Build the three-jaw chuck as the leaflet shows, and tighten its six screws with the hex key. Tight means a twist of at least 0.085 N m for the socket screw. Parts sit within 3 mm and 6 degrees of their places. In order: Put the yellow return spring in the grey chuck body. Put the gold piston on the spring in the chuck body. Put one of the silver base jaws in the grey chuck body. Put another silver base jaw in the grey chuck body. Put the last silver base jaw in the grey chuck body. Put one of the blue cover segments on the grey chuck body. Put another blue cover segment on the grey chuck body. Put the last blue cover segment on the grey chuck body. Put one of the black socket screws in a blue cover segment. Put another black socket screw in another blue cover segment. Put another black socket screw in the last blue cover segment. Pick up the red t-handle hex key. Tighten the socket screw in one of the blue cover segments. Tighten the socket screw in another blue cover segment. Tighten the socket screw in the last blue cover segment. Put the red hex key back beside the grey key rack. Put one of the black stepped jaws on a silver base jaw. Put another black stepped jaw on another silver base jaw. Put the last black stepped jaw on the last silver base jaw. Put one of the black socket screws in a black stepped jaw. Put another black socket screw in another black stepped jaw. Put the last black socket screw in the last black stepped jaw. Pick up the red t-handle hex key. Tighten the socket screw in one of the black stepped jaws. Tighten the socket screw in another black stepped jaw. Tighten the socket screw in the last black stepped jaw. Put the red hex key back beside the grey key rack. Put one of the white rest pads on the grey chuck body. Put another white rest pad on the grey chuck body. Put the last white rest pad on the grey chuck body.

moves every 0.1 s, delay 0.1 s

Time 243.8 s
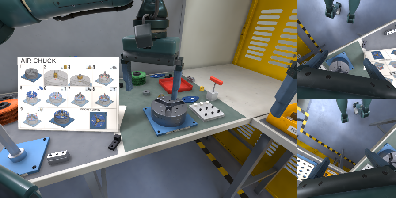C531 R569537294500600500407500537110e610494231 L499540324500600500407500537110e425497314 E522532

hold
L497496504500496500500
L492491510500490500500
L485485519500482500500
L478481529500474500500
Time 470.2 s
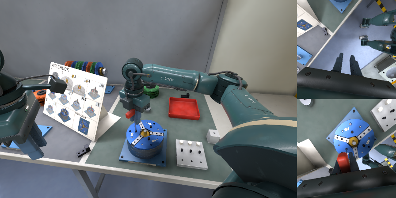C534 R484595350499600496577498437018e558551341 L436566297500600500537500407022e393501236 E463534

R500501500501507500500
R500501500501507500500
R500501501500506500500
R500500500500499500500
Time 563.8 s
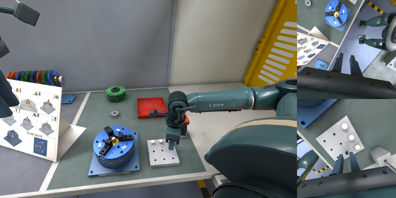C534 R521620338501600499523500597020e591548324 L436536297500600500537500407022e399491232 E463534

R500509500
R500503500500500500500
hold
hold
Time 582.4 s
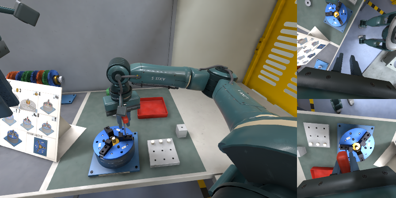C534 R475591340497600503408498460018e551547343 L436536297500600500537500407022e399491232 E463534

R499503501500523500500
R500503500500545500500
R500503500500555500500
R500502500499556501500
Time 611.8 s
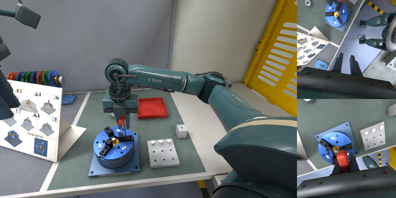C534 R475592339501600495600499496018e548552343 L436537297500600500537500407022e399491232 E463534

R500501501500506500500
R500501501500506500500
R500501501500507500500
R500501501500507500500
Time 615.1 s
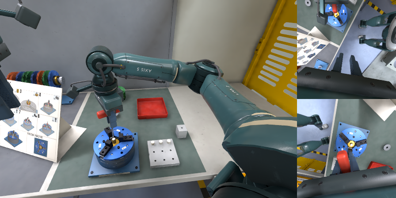C534 R466582333499600498438501578018e539543344 L436537297500600500537500407022e398491232 E463534

R494500496501461500500
R495500496501461501500
R495500496501460501500
R495500497501460501500
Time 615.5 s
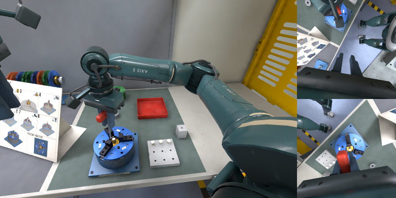C534 R464582331499600499405499532018e537543344 L436537297500600500537500407022e399491232 E463534

R495500497501460500500
R495500496502460500500
R495500496502460500500
R495501496501461500500
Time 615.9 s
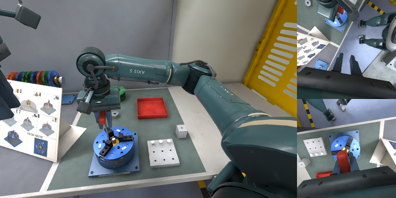C534 R461582330499600499403498474018e534543344 L436537297500600500537500407022e398491232 E463534

R495502496501462500500
R495503496501464500500
R495503497501466500500
R496505498501470500500
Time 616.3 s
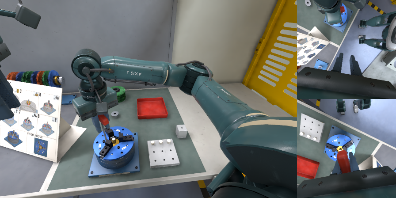C534 R459583328498600500431499427018e532544344 L436537297500600500537500407022e398491232 E463534

R497507498501479500500e499499500
R498508498501488500500
R499505499500494501500
hold
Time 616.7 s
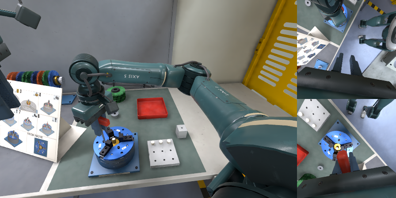C534 R458585328498600501458500409018e531544343 L436537297500600500537500407022e398491232 E463534

R500500500500500500500
hold
Le502505500
R499503500
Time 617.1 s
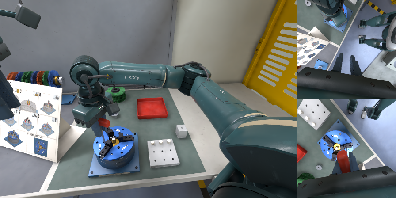C534 R458586327498600500460500408018e531544343 L436537297500600500537500407022e398491232 E463534

R499507500500501500500
R499509501
R499510500501501500500
R499509500
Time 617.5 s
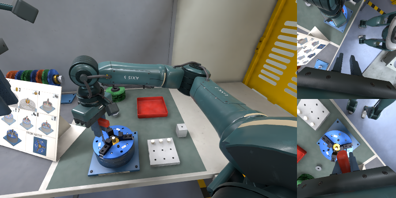C534 R457587328498600501459500409018e531545343 L436535297500600500536500407022e399490232 E463534

R500508500
R501505500
R500502500
hold
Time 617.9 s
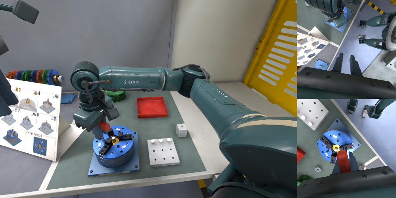C534 R457590328498600501459500409018e531546343 L436535297500600500537500407022e399491232 E463534

hold
R500501500500523500500
R500501501500547500500
R500501501500557501500
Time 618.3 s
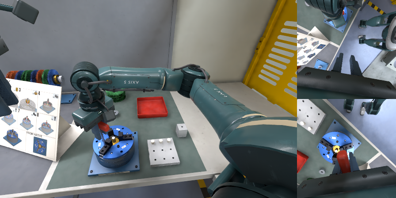C534 R457590328499600502440501420018e531546343 L436535297500600500537500407022e399491232 E463534

R500501500500559501500
R500501500500558501500
R500501500500558501500
R499501500500558501500e497493500
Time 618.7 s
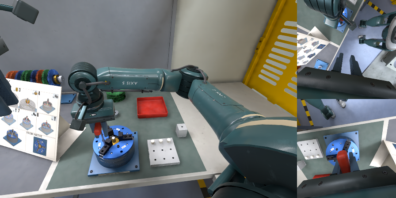C534 R458590328501600504400501502018e529547343 L436535297500600500537500407022e399491232 E463534

R499501500500558501500
R499501500500558501500e498495500
R500501499500558501500
R500501499500558501500
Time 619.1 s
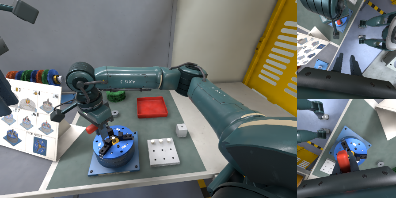C534 R458590328504600503427501569018e528544343 L436535297500600500537500407022e399490232 E463534

R499501499500558501500
R499501499500558501500
R499501499500558501500
R499501500500558501500
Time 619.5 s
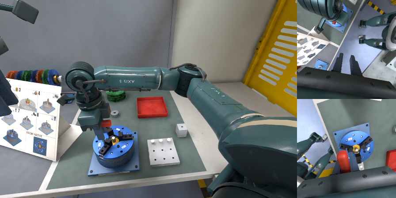C534 R458590327505600500513500599018e528545343 L436535297500600500537500407022e399490232 E463534

R499501500500558501500
R499501500501558501500
R499501500501558501500
R498501500501558501500
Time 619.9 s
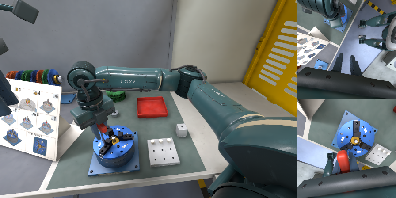C534 R458590327504600498576499565018e529546343 L436535297500600500537500407022e399490232 E463534

R498501501500559501500
R499501501500559501500
R499501501500557501500
R499501501501558500500
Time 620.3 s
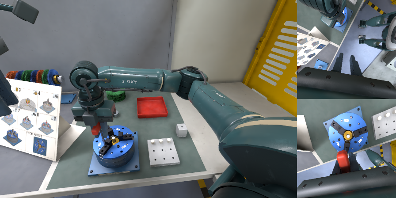C534 R458590327501600496599499486018e530547343 L436535297500600500537500407022e399490232 E463534

R499500501501554500500
R499499501500535500500
R500497501500514501500
R500496500
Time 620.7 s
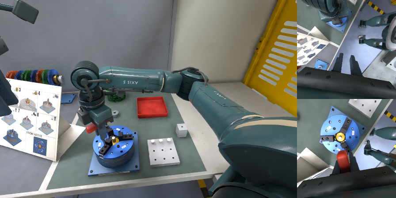C534 R457590327499600497573498431018e530548343 L436535297500600500537500407022e399490232 E463534

R500495500501496500500e501493501
R500497500500475500500
R500499500500453500500
R501500500500442499500
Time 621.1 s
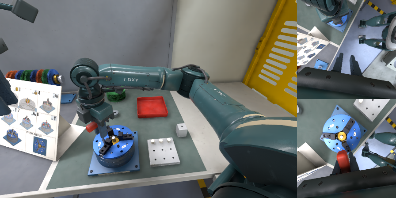C534 R457588327499600497586499449018e530546343 L436535297500600500537500407022e399490232 E463534

R501500500500439499500
R500500500500439500500
R500500500499440500500
R500499500500440500500
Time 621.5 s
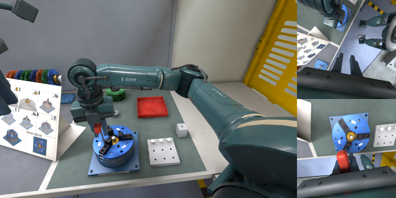C534 R458588327502600497594499534018e529546343 L436535297500600500537500407022e399490232 E463534

R500499500500439500500
R500500500500440500500
R501500501500439499500
R501500501500439499500
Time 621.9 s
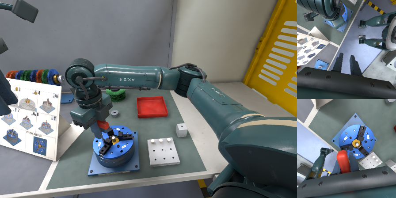C534 R458588327504600500523499597018e528545343 L436535297500600500537500407022e399490232 E463534

R500500500499440500500
R499500500499439500500
R500500501500439500500
R500500501500439500500
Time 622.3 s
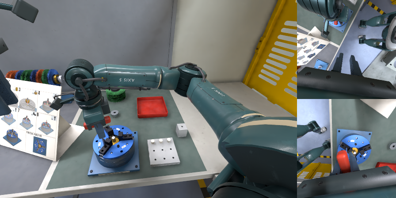C534 R458588328504600502449500586018e528545343 L436535297500600500537500407022e399490232 E463534

R500500500500439499500e504494501
R499500500500439499500
R499499500499440500500
R500500500499439500500
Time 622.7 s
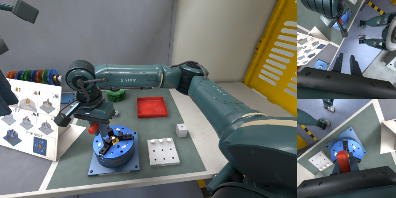C534 R457588328502600504401501515018e529543343 L436535297500600500537500407022e399490232 E463534

R500500500500440500500
R499500500500439499500
R499500499500439499500
R500500499500439500500
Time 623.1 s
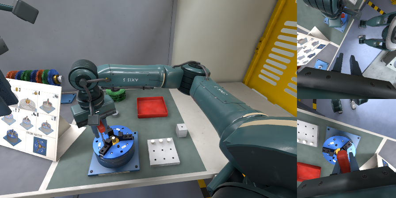C534 R457588328499600502425501434018e530543343 L436535297500600500537500407022e399490232 E463534

R500500500500443500500
R500501500500464500500
R500503500
R500504500
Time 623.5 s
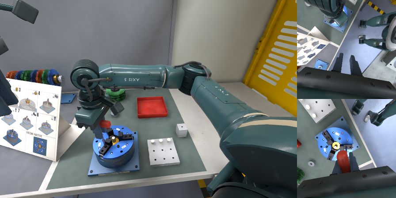C534 R457589327498600501481500402018e531544343 L436535297500600500537500407022e399490232 E463534

R500504500500500500500
hold
hold
R500501500500500500500
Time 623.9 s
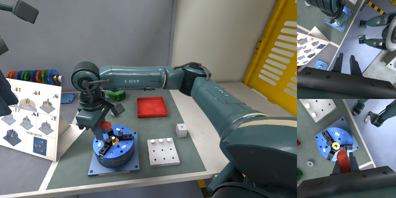C534 R457590327498600501481500402018e531544343 L436535297500600500537500407022e399490232 E463534

hold
R499501500500503500500
R499501500500522500500
R500501500500543500500
R500501500500555501500
R500501500500557501500
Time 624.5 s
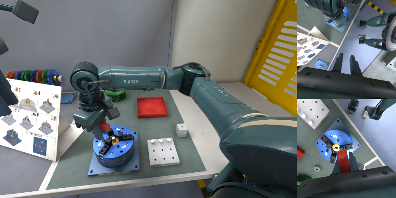C534 R457590328499600502444501417018e531545343 L436535297500600500537500407022e399490232 E463534

R500501500500557501500
R500501500500555501500
R500501500500556501500
R499501500500557501500
